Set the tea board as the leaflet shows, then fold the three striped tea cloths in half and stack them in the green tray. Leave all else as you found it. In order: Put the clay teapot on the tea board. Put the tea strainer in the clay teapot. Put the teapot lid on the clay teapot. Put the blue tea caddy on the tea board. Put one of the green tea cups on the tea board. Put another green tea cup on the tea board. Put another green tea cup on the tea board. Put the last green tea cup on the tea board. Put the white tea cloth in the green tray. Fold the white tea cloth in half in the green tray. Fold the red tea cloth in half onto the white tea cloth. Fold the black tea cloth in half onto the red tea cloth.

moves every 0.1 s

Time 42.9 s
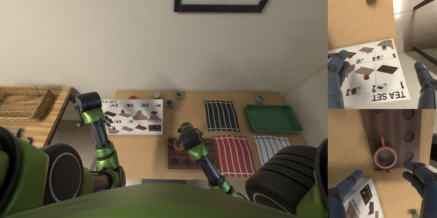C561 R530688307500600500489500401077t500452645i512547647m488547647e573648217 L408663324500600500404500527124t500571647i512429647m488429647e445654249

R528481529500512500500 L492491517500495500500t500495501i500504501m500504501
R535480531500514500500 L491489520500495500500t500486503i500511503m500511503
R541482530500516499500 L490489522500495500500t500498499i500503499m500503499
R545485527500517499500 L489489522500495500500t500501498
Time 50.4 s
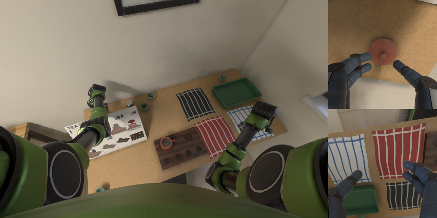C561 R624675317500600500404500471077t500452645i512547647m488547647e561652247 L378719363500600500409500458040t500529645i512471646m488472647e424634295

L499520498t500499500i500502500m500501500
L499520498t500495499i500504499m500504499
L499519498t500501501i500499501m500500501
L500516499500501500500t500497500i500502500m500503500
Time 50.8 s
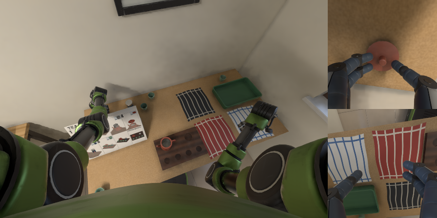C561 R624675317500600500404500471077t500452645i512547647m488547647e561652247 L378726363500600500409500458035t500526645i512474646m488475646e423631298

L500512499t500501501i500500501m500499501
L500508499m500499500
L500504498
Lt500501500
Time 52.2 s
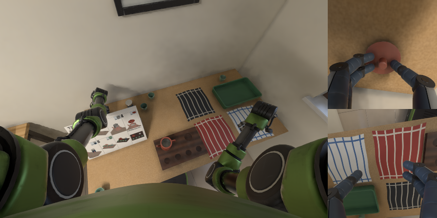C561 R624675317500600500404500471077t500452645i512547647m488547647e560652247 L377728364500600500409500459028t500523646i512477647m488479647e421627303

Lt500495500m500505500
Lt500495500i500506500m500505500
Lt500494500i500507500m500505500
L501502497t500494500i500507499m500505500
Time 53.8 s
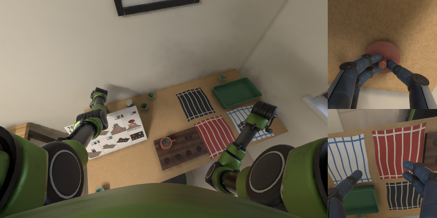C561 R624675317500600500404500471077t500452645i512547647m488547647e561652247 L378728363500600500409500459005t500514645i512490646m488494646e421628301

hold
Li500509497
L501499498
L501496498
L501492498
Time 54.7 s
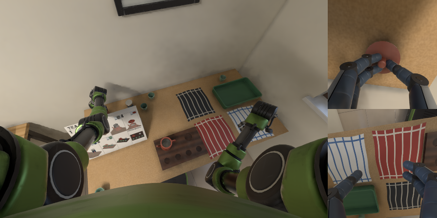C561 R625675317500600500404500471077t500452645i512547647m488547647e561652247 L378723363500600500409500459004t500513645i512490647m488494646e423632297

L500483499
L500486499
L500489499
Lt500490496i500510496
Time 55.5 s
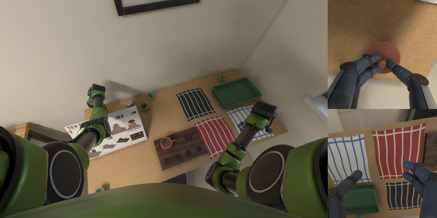C561 R624675317500600500404500471077t500452645i512547647m488547647e561652247 L378718363500600500409500459004t500513645i512490647m488494646e424634294

hold
L501492499500501500500
L502484499500502500500
L503472499500503500500
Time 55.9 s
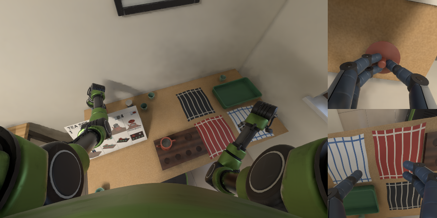C561 R625675317500600500404500471077t500452645i512547647m488547647e561652247 L378715363500600500408500460004t500513645i512490647m488494646e425635293

L505461499500504500500
L508452499500506500500
L512446500500507500500
L522448502500509500500
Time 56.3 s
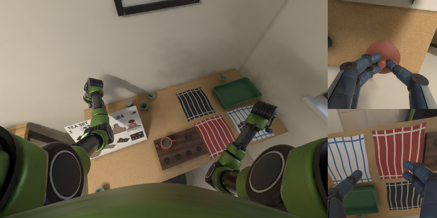C561 R625675317500600500404500471077t500452645i512547647m488547647e561652247 L381700363500600500406500466004t500513645i512490647m488494646e427639289

L532453505500511500500
L544465507500513500500i500511495m500505498
L552476509500514500500
L557487510500514500500
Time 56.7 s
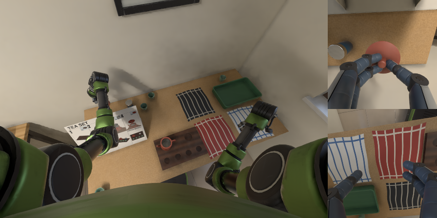C561 R625675317500600500404500471077t500452645i512547647m488547647e561652247 L395689366500600500402500480004t500513645i512490647m488494646e433641286

L559493510500513500500
L559496511500513499500
L560497511500513499500
L560498511500513499500
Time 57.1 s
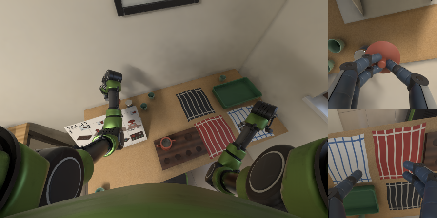C561 R624675317500600500404500471077t500452645i512547647m488547647e560652247 L414688370500600500400500494004t500513645i512490647m488494646e439642285

L560498511500513500500
L560498511500513500500
L560498512500513500500
L560497512500513499500
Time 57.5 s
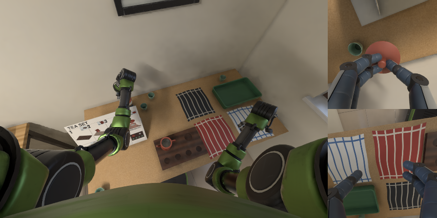C561 R624675317500600500404500471077t500452645i512547647m488547647e560652247 L433688374499600500400499509004t500513645i512490647m488494646e446642286

L559497511500513499500
L559497510500513499500
L559497508500513499500
L559498502500513500500
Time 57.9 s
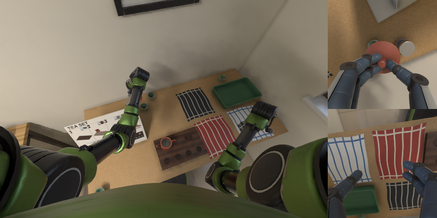C561 R624675317500600500404500471077t500452645i512547647m488547647e560652247 L452687378500600500403500523004t500513645i512490647m488494646e453640289

L558499493500514500500
L555500481501515500500
L550500469500515499500
L544501459500514499500
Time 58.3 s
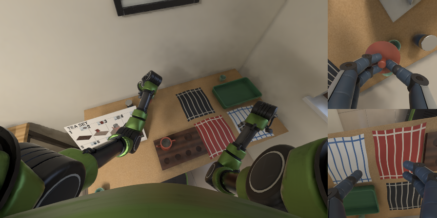C561 R624675317500600500404500471077t500452645i512547647m488547647e560652247 L470687372499600500408499539004t500513645i512490647m488494646e458642285

L538502453500513499500
L535503450500513499500
L533503449500513499500
L533502449500513500500
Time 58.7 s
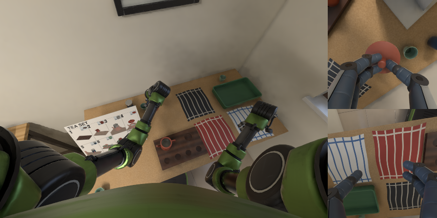C561 R624675317500600500404500471077t500452645i512547647m488547647e560652247 L482688357500600500415500552004t500513645i512490647m488494646e459647272

L532502448500513500500
L531502447499513500500
L528503445499513499500
L525503444499513499500
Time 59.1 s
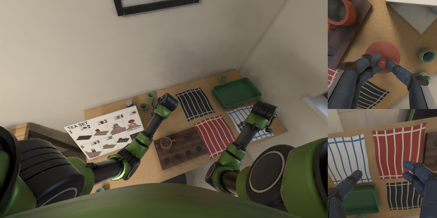C561 R624675317500600500404500471077t500452645i512547647m488547647e560652247 L492689340500600500423500564004t500513645i512491646m488494646e457650261

L522503443500513499500
L519503442500513500500
L516504441500512500500
L514505440499512500500
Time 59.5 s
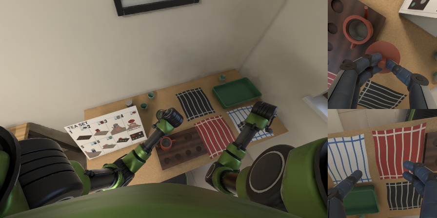C561 R624675317500600500404500471077t500452645i512547647m488547647e560652248 L499690321500600501433499574004t500513645i512491646m488494646e451652250

L513507441499513500500
L512513446499512499500
L510519454499509499500
L507526469
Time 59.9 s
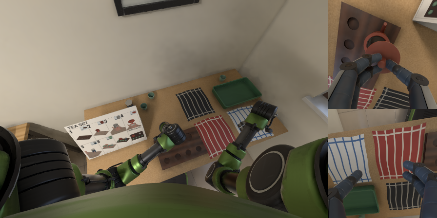C561 R624675317500600500404500471077t500452645i512547647m488547647e560652248 L503695305500600500443500582004t500513645i512491646m488494646e444653242

L503529482499503500500
L501526493
L500520497
L499512499
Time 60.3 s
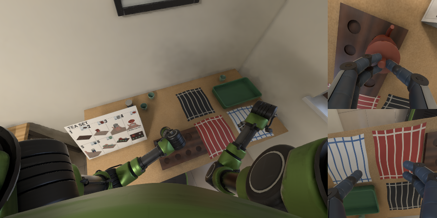C561 R624675318500600500404500471077t500452645i512547647m488547647e560652248 L504703302499600500444500583004t500513645i512491646m488494646e442653241

Li500512494m500504498
L499501499
hold
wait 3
L498499500
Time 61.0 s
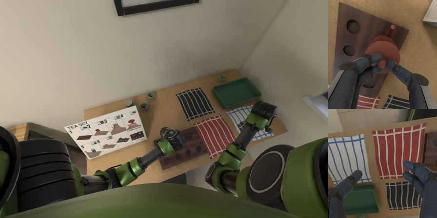C561 R624675317500600500404500471077t500452645i512547647m488547647e560652248 L504704302500600500444500583004t500513645i512491646m488494646e441653240

hold
hold
hold
L499502499
L499503498
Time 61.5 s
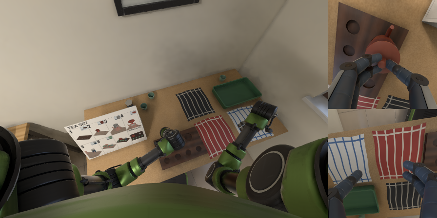C561 R624675317500600500404500471077t500452645i512547647m488547647e560652248 L503704302500600500444500583004t500513645i512491646m488494646e441653240

L499506498
L499507498
L499508499
L499508499
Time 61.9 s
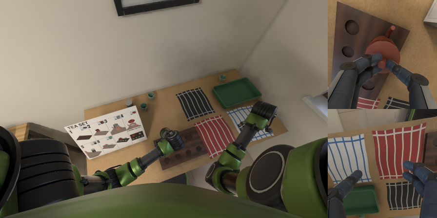C561 R624675317500600500404500471077t500452645i512547647m488547647e560652248 L503706302500600500444500583004t500513645i512491646m488494646e441653240

L499508499
L499507499
L499506499
hold
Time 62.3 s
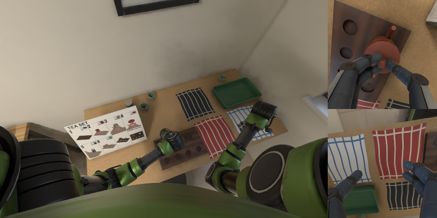C561 R624675317500600500404500471077t500452645i512547647m488547647e560652248 L503709302500600500444500583004t500513645i512491646m488494646e441653240

L500502499
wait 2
L499500499t500493497i500508496m500503499
L499499499t500498499i500503499m500501500
L499498499t500501500i500499500m500499500
L499496499
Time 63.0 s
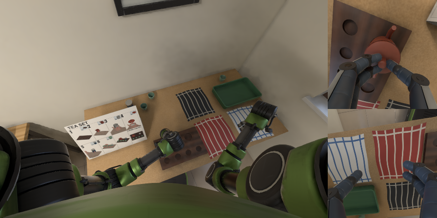C561 R624675317500600500404500471077t500452645i512547647m488547647e560652248 L503709302500600499444500583006t500515645i512490646m488494646e441653240

L499491499t500502500i500498500m500498500
L500485499t500500499i500500499m500499500
L500477499t500505500i500495500m500493500
L500472499t500513500i500484500m500479500
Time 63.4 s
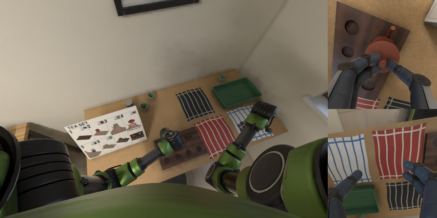C561 R624675317500600500404500471077t500452645i512547647m488547647e560652248 L503705302500600500444500583010t500517645i512488646m488491646e441653240

L499477499t500520500i500477500m500473500
L499486499t500513500i500483500m500480500
Li500491500m500491500
hold
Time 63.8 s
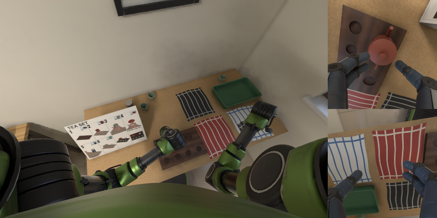C561 R624675317500600500404500471077t500452645i512547647m488547647e560652248 L503699302500600500444500583049t500534645i512468646m488467646e441653240

hold
hold
L499494502501499500500t500501500m500499500
L499487505t500502500i500498500m500498500
L498475510500498500500
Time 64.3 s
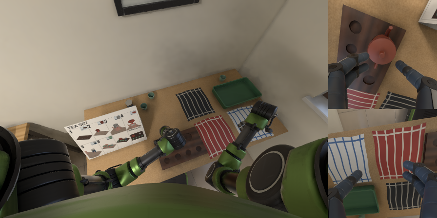C561 R624675317500600500404500471077t500452645i512547647m488547647e560652248 L503698302500600500444500583050t500534645i512467646m488467646e442653241

L496468516500497500500t500504500i500496500m500497500
L493466528500494500500t500503500
L490471539500492500500t500504500i500496500m500496500
L488480548500489500500
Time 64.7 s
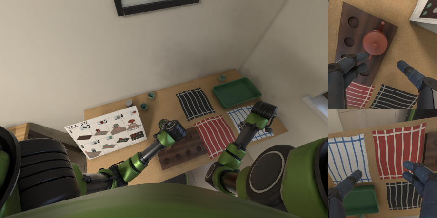C561 R624675317500600500404500471077t500452645i512547647m488547647e560652248 L502688310500600500439500579057t500538645i512463646m488464646e447653244

L486489553500488500500t500503500i500497500m500496500
L484495556500487500500
L484498556501487500500t500503500i500497500m500497500
L484499557501487500500
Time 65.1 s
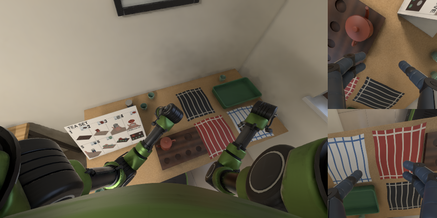C561 R624675317500600500404500471077t500452645i512547647m488547647e560652248 L497686328500600499429501570063t500541645i512461646m488460646e454652253

L484499556501486500500t500503500i500497500m500497500
L482499556501486500500
L479499555501486501500t500502500i500497500m500497500
L474499553501486501500
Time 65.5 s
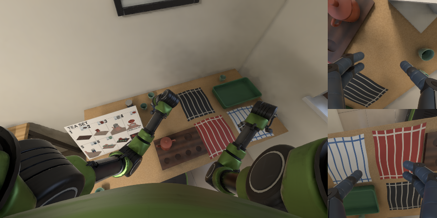C561 R624675317500600500404500471077t500452645i512547647m488547647e560652247 L492686346500600499419501558069t500543645i512458646m488458646e460649265

L469499550501486500500t500502500
L464499547501485500500
L461499544501485500500t500502500i500499500m500499500
L459499543501485500500
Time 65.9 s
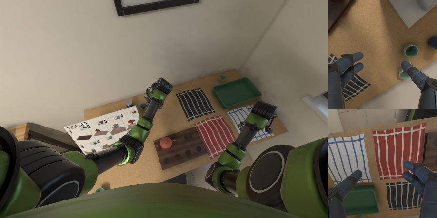C561 R624675317500600500404500471077t500452645i512547647m488547647e560652247 L481686362500600500410500544072t500545645i512456646m488456646e461645277

L458499542500485500500i500498500m500498500
L458499542500485500500t500501500
L457499540500484500500t500501500
L454501537501484500500
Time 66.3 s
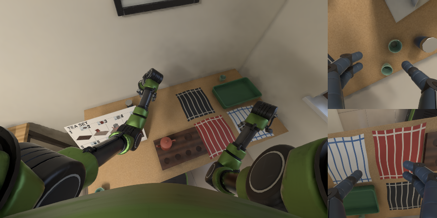C561 R624675317500600500404500471077t500452645i512547647m488547647e560652247 L468686376500600499404501529074t500546645i512455646m488455646e459639289

L451504531501484501500t500501500
L447508521501485501500
L444511512501486501500
L443515502501487500500
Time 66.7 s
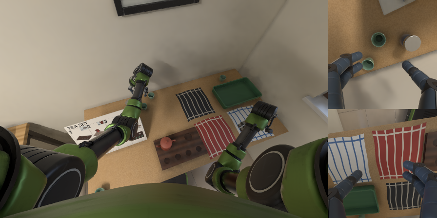C561 R624675317500600500404500471077t500452645i512547647m488547647e560652247 L452688384500600500401500512075t500547645i512455646m488455646e454635297

L444518496501488500500
L447524493500488500500
L453531493500489500500
L464541494
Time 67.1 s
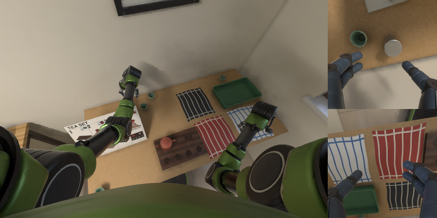C561 R624675317500600500404500471077t500452645i512547647m488547647e560652247 L435695383500600500400500498075t500547645i512455646m488455646e448635297

L475548495
L486552496
L494550498
L498545498
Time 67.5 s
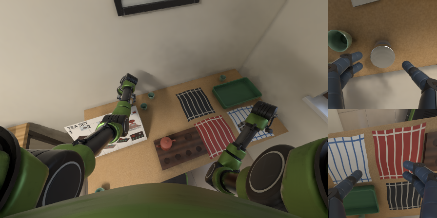C561 R624675317500600500404500471077t500452645i512547647m488547647e560652247 L428712382500600499400500495075t500547645i512455646m488455646e445633299

L500537499
L500528499
L500519499
L500511499
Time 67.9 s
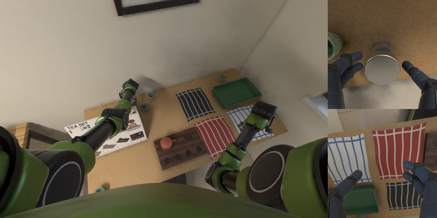C561 R624675317500600500404500471077t500452645i512547647m488547647e560652247 L428722382500600500400500495075t500547645i512455646m488455646e445629305

hold
hold
hold
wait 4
L500498498
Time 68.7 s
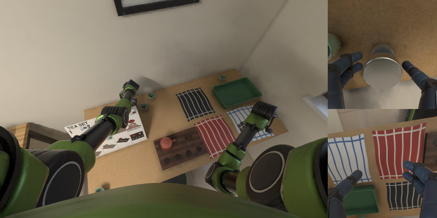C561 R624675317500600500404500471077t500452645i512547647m488547647e560652247 L428724382500600500400500495075t500547645i512455646m488455646e445627306

hold
hold
hold
hold
Lt500495500i500506500m500506500
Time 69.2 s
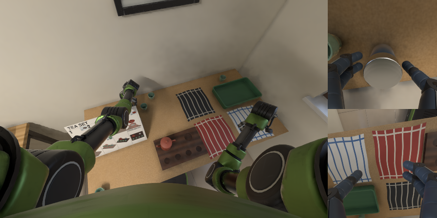C561 R624675317500600500404500471077t500452645i512547647m488547647e560652247 L429724382500600500400500495075t500547645i512455646m488455646e445628306

hold
Lt500495500
Lt500495500i500505500m500505500
Lt500495500i500505500m500505500
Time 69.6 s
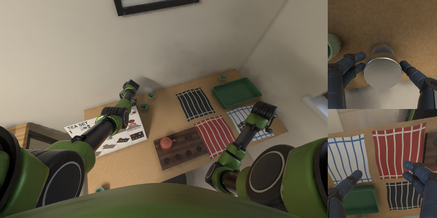C561 R624675317500600500404500471077t500452645i512547647m488547647e560652247 L429724382500600500400500495062t500540645i512462646m488461646e445628306

Lt500495500i500505500m500505500
Lt500495500i500505500m500505500
Lt500495500i500505500m500505500
Lt500495500i500505500m500504500
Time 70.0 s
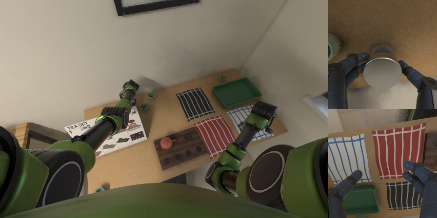C561 R624675317500600500404500471077t500452645i512547647m488547647e560652247 L428724382500600500400500495051t500535645i512467646m488467646e445628306

Lt500495500i500504500m500505500
Lt500501500i500499500
Lt500497499i500502500m500501500
Lt500492498i500506499m500504499
Lt500486497i500510498m500508498
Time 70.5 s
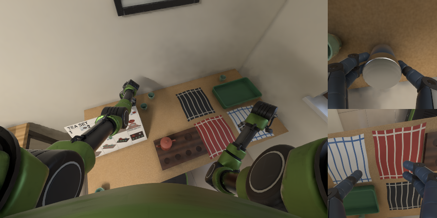C561 R624675317500600500404500471077t500452645i512547647m488547647e560652247 L428724382500600500400500495048t500533645i512468646m488469646e445628306

Lt500486497i500510498m500510498
Li500511498m500510498
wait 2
L500492498
L501484498
L501472498
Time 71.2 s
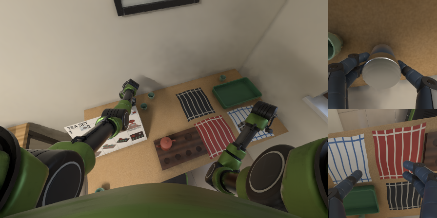C561 R624675317500600500404500471077t500452645i512547647m488547647e560652247 L429721382500600500400500495047t500532645i512468646m488469646e445629304

L503462498500501500500
L506452499500502500500
L513447499500503500500
L524451500500506500500
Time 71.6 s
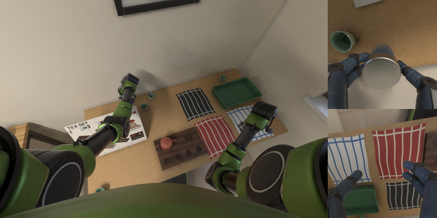C561 R624675317500600500404500471077t500452645i512547647m488547647e560652247 L431706382500600500400500497047t500532645i512468646m488469646e446635298

L537459500500510500500
L547471501500512500500
L554480501500513500500
L558487501499513500500
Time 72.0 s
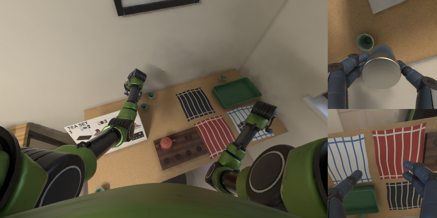C561 R624675317500600500404500471077t500452645i512547647m488547647e560652247 L446697383500600500400500510047t500532645i512468646m488469646e451636295

L559490501500514500500
L559492497500514500500
L559494492500514500500
L557496484500515499500
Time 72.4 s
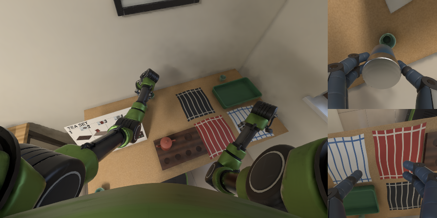C561 R624675317500600500404500471077t500452645i512547647m488547647e560652247 L465695382499600500403499525047t500532645i512468646m488469646e458636294

L556498478500515499500
L553500473500515499500
L552501470500515500500
L550502468500515500500
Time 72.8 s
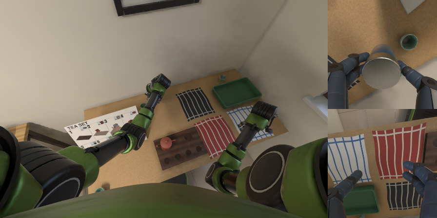C561 R624675317500600500404500471077t500452645i512547647m488547647e560652247 L483695374499600500409499541047t500532645i512468646m488469646e464639288

L550502467500516500500
L550502467500516499500
L551502467500516499500
L550502466500515499500
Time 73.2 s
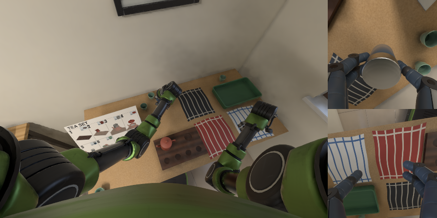C561 R624675317500600500404500471077t500452645i512547647m488547647e560652247 L500696364500600500418499557047t500532645i512468646m488469646e468641281

L549502466500515500500
L546503463500515500500
L544504460499514500500
L542504457499513499500
